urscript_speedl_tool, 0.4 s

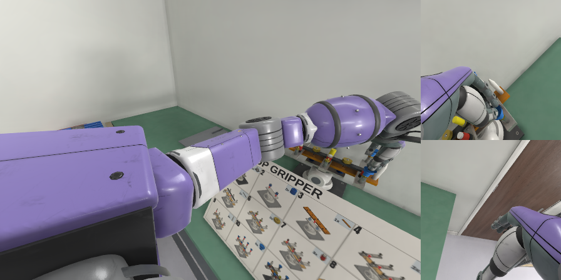R 461 41 -347, 0 100 0, 96 0 29, 96, tips 15 -12 123, 21 106 124, 4 106 125, -13 107 122. L 508 299 329, 3 100 2, -89 3 -46, 0, tips 16 -41 122, 23 -56 124, 6 -56 124, -10 -40 65. Base. Head 63 32. Camera 517, 0 52 85, 100 0 0

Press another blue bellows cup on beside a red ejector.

speedl(in_tool([0.000, 0.000, 0.000, 0.00, 0.00, 0.00]), a=5) # right
rq_move(0) # right
set_thumb([0.000, 0.000, 0.000]) # right
set_index([0.000, 0.000, 0.000]) # right
set_middle([0.000, 0.000, 0.000]) # right
set_ring([0.000, 0.000, 0.000]) # right
speedl(in_tool([0.000, 0.000, 0.001, 0.00, 0.00, 0.00]), a=5) # left
rq_move(255) # left
set_thumb([0.001, -0.013, -0.002]) # left
set_index([-0.001, 0.008, -0.003]) # left
set_middle([0.000, 0.007, -0.003]) # left
set_ring([0.000, 0.000, -0.008]) # left
set_base([0.000, 0.000, 0.000])
set_head([0.00, 0.00])
